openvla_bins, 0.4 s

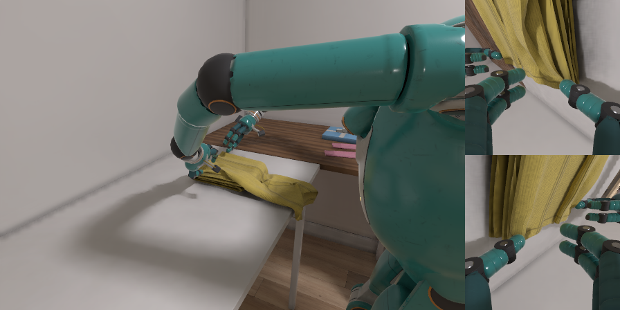R -14 -33 1060, -59 75 -29, -2 -38 -93, 39, tips 0 -29 145, 12 28 146, -12 27 147. L -91 32 930, 13 24 96, -59 80 -12, 39, tips 0 29 145, 12 -27 147, -12 -28 147. Base. Camera 1229, -1 -93 -37

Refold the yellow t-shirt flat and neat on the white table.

128 134 132 149 148 109 83 128 128 128 128 129 128 128 128 128 131 131 126 124 124 129 80 128 128 128 128 128 128 128 128 128 128 128 128
